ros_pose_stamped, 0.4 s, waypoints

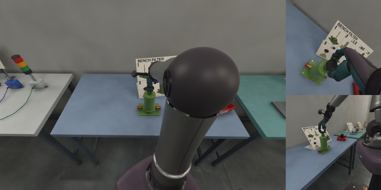R 475 -177 222, 0 1 -100, 90 -44 -1, 41, tips 14 19 124, 25 75 125, 5 75 125, -10 42 56, -22 41 51. Base. Camera 12 116 742, 60 -32 -73, -47 -88 0
pose: {position: {x: 0.4752, y: -0.1774, z: 0.2217}, orientation: {x: -0.850, y: -0.527, z: -0.001, w: 0.004}}
gripper: {position: 0.0410}
thumb: {thumb_x: 0.0140, thumb_y: 0.0188, thumb_z: 0.1241}
index: {index_x: 0.0246, index_y: 0.0749, index_z: 0.1251}
middle: {middle_x: 0.0050, middle_y: 0.0748, middle_z: 0.1250}
ring: {ring_x: -0.0102, ring_y: 0.0419, ring_z: 0.0560}
little: {little_x: -0.0217, little_y: 0.0414, little_z: 0.0515}
base: {forward: 0.0000, left: 0.0000, turn_left: 0.000}

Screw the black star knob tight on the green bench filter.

pose: {position: {x: 0.4761, y: -0.1781, z: 0.2226}, orientation: {x: -0.961, y: -0.275, z: 0.003, w: 0.002}}
gripper: {position: 0.0269}
thumb: {thumb_x: 0.0182, thumb_y: 0.0561, thumb_z: 0.1111}
index: {index_x: 0.0219, index_y: 0.0555, index_z: 0.1202}
middle: {middle_x: 0.0052, middle_y: 0.0553, middle_z: 0.1182}
ring: {ring_x: -0.0100, ring_y: 0.0418, ring_z: 0.0564}
little: {little_x: -0.0213, little_y: 0.0414, little_z: 0.0515}
base: {forward: 0.0003, left: -0.0009, turn_left: 0.001}
